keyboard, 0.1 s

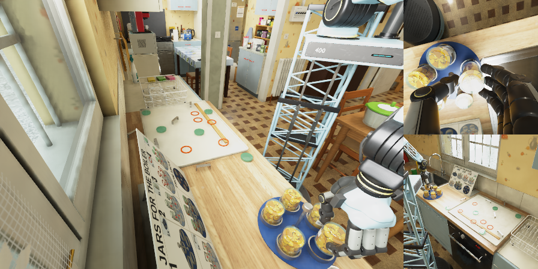R 360 472 241, 1 100 -2, 9 -2 -100, 53, tips 0 -37 176, 30 30 177, 0 39 179, -30 29 177. Camera 589, 1 57 82, 100 -2 0

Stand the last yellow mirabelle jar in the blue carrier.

> f1 x15
